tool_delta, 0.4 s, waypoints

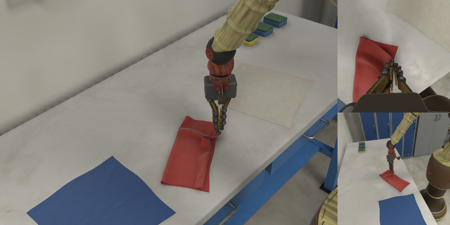R 96 820 921, -1 100 1, 100 1 2, 1. Camera 868, -5 63 77, 100 8 0

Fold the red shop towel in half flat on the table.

R520509477506498477499
